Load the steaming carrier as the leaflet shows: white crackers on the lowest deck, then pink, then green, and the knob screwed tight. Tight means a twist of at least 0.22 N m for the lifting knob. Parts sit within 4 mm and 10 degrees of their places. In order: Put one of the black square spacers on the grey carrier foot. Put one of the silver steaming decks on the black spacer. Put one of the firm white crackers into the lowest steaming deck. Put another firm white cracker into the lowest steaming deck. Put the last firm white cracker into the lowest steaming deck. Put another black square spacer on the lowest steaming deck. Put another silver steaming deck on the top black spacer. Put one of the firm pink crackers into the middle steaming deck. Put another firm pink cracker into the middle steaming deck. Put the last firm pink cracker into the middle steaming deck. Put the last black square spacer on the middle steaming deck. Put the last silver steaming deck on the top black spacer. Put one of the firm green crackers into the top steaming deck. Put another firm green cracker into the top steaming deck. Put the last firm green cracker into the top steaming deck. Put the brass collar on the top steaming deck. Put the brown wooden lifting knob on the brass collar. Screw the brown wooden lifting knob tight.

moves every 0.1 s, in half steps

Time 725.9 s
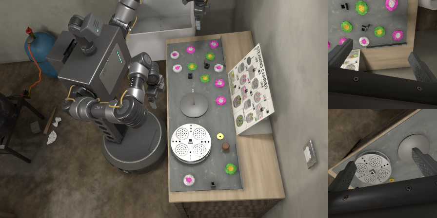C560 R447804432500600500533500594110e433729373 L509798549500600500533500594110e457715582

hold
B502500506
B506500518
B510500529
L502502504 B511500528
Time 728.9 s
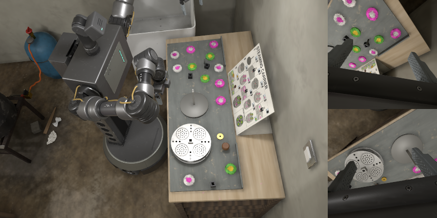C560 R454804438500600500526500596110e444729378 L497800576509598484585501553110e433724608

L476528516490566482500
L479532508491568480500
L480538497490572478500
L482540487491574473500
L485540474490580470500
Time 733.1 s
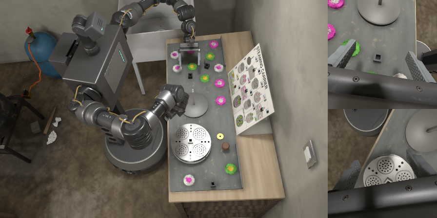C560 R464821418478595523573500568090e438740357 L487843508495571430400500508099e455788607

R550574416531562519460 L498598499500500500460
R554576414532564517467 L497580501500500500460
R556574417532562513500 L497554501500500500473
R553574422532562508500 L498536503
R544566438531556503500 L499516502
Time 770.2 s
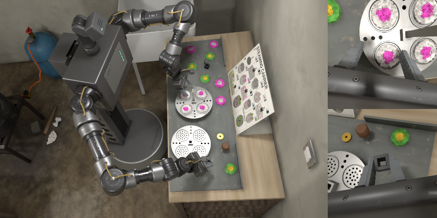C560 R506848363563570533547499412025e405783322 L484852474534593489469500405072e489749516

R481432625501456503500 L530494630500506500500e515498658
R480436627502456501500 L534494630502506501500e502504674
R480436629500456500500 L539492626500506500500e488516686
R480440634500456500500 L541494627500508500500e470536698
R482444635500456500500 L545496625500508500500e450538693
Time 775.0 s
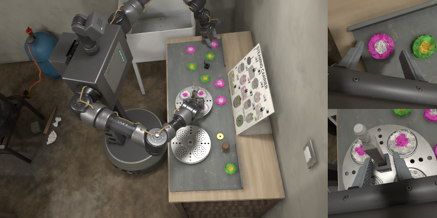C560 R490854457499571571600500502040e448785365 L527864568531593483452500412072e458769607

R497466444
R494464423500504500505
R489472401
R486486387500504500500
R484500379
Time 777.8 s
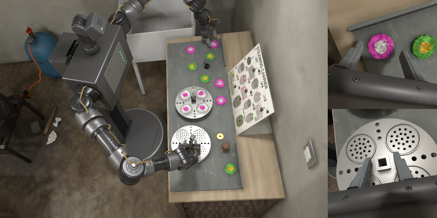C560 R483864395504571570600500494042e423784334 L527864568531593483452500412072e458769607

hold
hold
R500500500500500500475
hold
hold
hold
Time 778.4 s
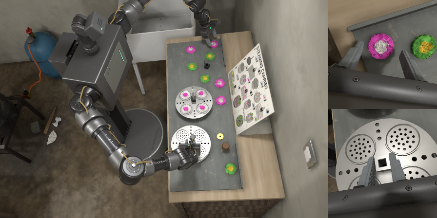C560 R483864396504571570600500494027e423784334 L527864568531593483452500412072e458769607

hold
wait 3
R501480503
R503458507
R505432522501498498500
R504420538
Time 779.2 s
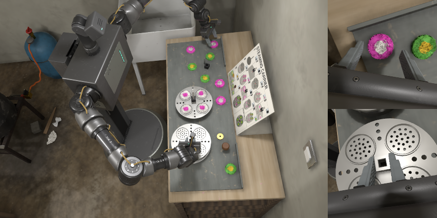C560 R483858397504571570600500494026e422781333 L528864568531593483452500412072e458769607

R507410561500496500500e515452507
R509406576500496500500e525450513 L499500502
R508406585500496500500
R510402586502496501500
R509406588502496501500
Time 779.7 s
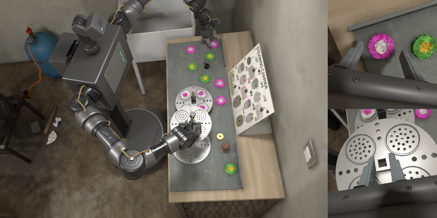C560 R485835415502571570600500497026e428770337 L527864568531593483452500412072e458770607

R510408589
R513414596501496498500
R515428601
R515456611500496500500
R515484616
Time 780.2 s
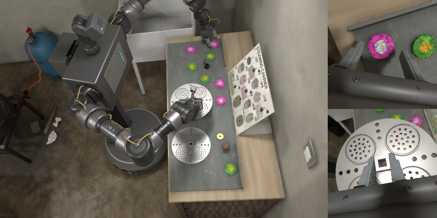C560 R488817439500571570600500500026e438762349 L527864568531593483452500412072e458770607

R514508603500496500500
R512520583
R508520552
R503516530
R500508512
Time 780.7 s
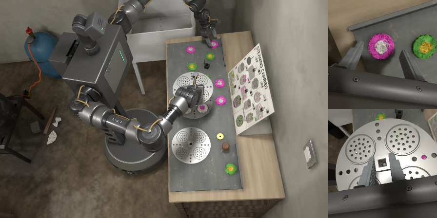C560 R490821457499571570600500501026e447764362 L528865568531593483452500412072e458770607

hold
hold
hold
R499508502
R497518501
R497524501
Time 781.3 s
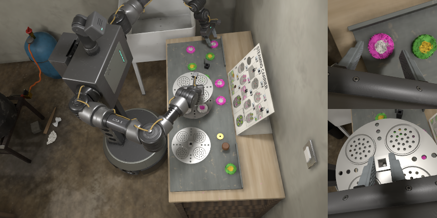C560 R490823458499571570600500501026e448766362 L527864568531593483452500412072e458770607

R498522499
R500522500
R497524501
R497526501
R498528499
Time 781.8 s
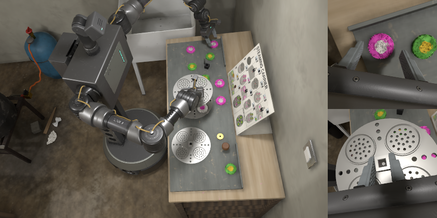C560 R490829458499571570600500502026e448770362 L527864568531593483452500412072e458770607

R501532498
R498542499 L500502500
R500554500 L504512498
R500564500 L508524498
R501558498e500526507 L509532496e509526494
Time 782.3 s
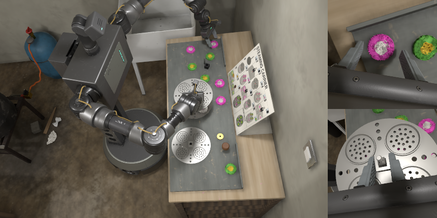C560 R490841458499571570600500502026e448777364 L528867568531593483452500412072e459771606

R501544498e500522504 L507530500
R498526499e501514503 L503522499
R498514499 L503510499
hold
hold
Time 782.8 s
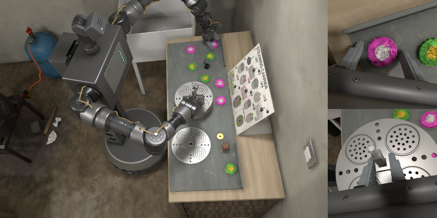C560 R490847458499571571600500501026e448780364 L529871568531593483452500412072e461774605

hold
R500502500500500500515 L500500500500500500481
R500502500500500500514
hold
hold
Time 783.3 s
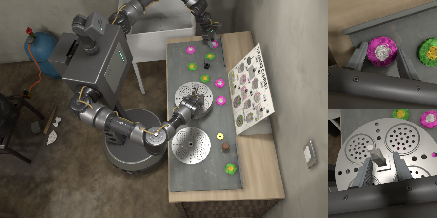C560 R490847458499571571600500501040e448781364 L529871568531593483452500412056e461774605

hold
hold
L498500499500500500495
hold
hold
L500500500
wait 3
R500488486 L497482493500502500500
R501474465 L493462481500504500500
R506466438500502500500 L482444458500506500500
R511468415500504500503 L469438436500506500500
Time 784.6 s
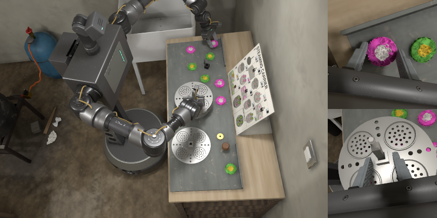C560 R491843452499571571600500501040e446778360 L528866564531593482450500414056e460772606

R516488395 L457434410500508500500
R518508381500504500500 L447434392500508500500
R506526377 L439438382500508500500e526466474
R488534379500504500500e452504441 L437446383500508500500
R472536383500504500500 L438454381501510503500e548466450
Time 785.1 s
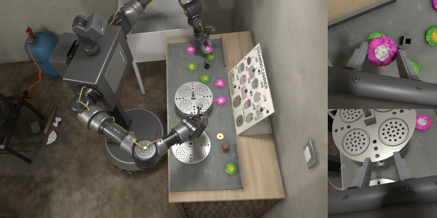C560 R493846425502571571600500498043e437776347 L516851540531593480445501417056e463765602

R459534385500504500500 L436460375501510503500e559472433
R455542387500504500500 L435474377501508503500e563476422
R460540390 L440474377500508500500e564468408
R470542405500502500500 L438478374500508500500e568466391
R479542432499502502500 L436484375500508500500e566470376
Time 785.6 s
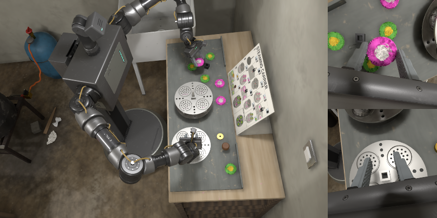C560 R484855398504570571600499495043e423778333 L501843509529593478439500421056e479758582

R489536460499502502500 L437486378500508500500e558468366
R496530481 L439484379499510502500e548468360
L437486383499510502500e535468354
L437484383500508500500
L444490397500508500500
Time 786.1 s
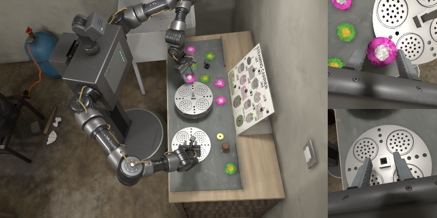C560 R483861392504571571600500494043e422781333 L486840480527593476433500426056e490750547

R500500500 L457496414
R500500500 L471506444499504502500
L484510469
L494508487498502499500
hold
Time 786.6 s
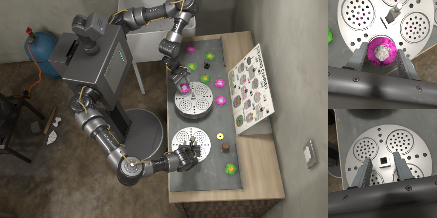C560 R483861392504571571600500494043e422781333 L479840466526593475431500428056e491750530

hold
hold
L499512502
L499524502
L499530502
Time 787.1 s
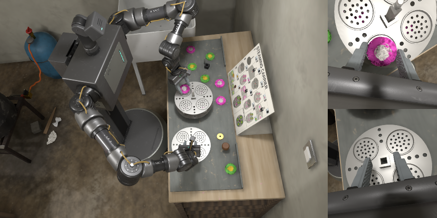C560 R483861392504571571600500494043e422781333 L479844466526593475431500428056e492752529

L500526500
L498520499
L498512499500500500515
L498506499500500500512
hold
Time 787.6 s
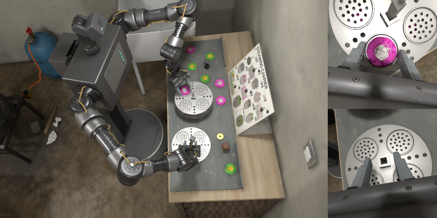C560 R483861392504571571600500494043e422781333 L479847466526593475431500428070e492756529

hold
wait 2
L505482503502502501500
L514464508502506504500
L534450521506508506500e492456554
L557452538507510507504
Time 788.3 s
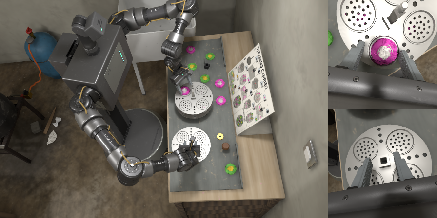C560 R483861392504571571600500494043e422781333 L481843467524594476429500430068e492752534

L580464553509512508500
L596482565509512508500
L604506572509512508500
L604526572509512508500
L602550559510512506500e501530529
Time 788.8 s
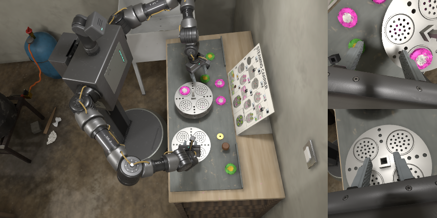C560 R483861392504571570600500494043e422781333 L504839483514597481422500438072e489752553

L598564543510512506500
L597578525510512506500
L595580514510512506500
L577576506510510504500
L556568502508510503500
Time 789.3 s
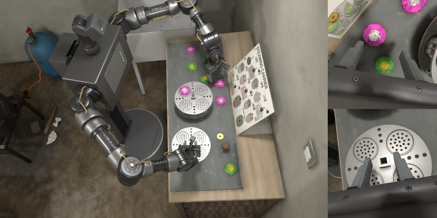C560 R483861392504571570600500494043e422781333 L527857490506599488416499446072e492762546

L531552500506506501500
L515534498504504500500
L506516499
hold
hold
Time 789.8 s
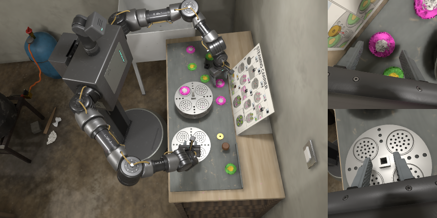C560 R483861392504571571600500494043e422781333 L531865490505600491414500448072e493768540

hold
L500514500
L503528499
L503538499
L501534498
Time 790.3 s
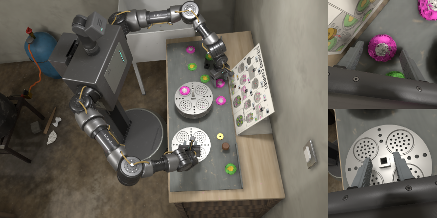C560 R483861392504571571600500494043e422781333 L532870490505599491414500448072e493771538

L500524500
hold
L500504500
hold
L500500500500500500480
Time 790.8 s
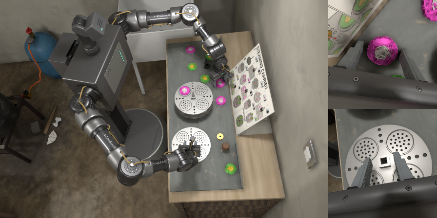C560 R483861392504571571600500494043e422781333 L532872490505599491414500448072e494773538

hold
hold
L497500501
hold
hold
L500500500500500500494
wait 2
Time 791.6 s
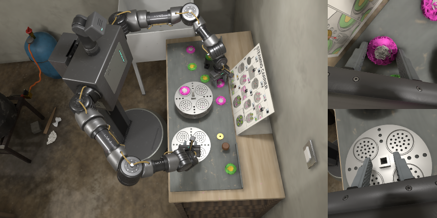C560 R483861392504571571600500494043e422781333 L531872490505599491414500448057e493773538

L498482496
L497462489
L494436472
L491422454
L486410432
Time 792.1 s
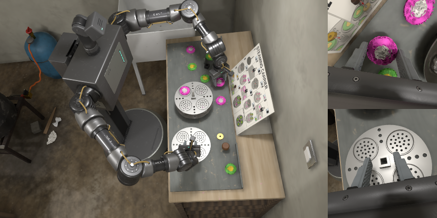C560 R483861392504571570600500494043e422781333 L530862486505599491414500448057e493766536

L483406418
L472406412e490438437
L461414412e486442439
L443428415e486452447
L429446418e487466449
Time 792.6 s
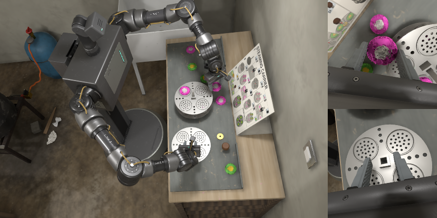C560 R483861392504571571600500494043e422781333 L521839463506599491415500448057e491753523

L420468417e488478448
L417490417e487492442
L426508426
L442520438
L465522462
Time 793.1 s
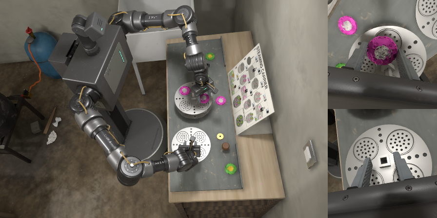C560 R483861392504571571600500494043e422781333 L504839445505600492414500448057e488751509

L481522481
L494514494
hold
L500500500
hold
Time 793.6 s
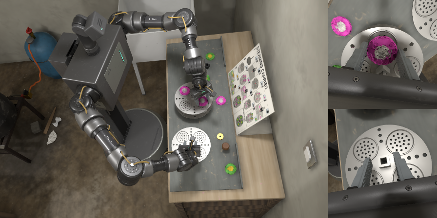C560 R483861392504571571600500494043e422781333 L503841443505599491414500448057e488754506

hold
L500510500
L499522502
L497530501
L500526500
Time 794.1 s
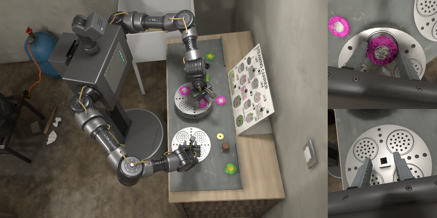C560 R483861392504571571600500494043e422781333 L502845443505599491414500448057e488756506

L500520500
L500514500498502499515
L499506502498502499511
L499502502
hold
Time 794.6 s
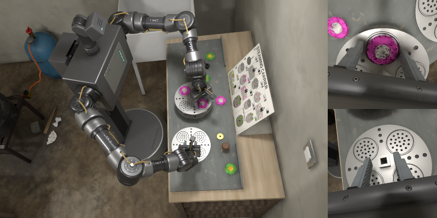C560 R483861392504571571600500494043e422781333 L502848444506599491414500449068e489758507

hold
hold
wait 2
L503484502500510500500
L511466505498522499500
L530452512497538498500
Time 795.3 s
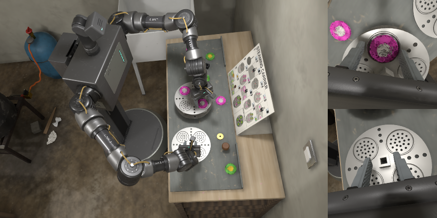C560 R483861392504571571600500494043e422781333 L503845444505599490411500455068e489756507

L549450519496550500504
L576460529496558500500
L593480532494560499500
L596508534494560499500
L591532536493560500500
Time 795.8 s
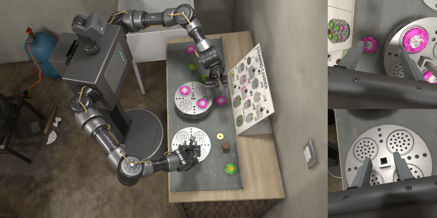C560 R483861392504571570600500494043e422781333 L523839451499599484400500504072e489751512

L577558543494560501500
L563574551496560500500
L544590554496560500500
L528592546494560501500
L499580521494554501500
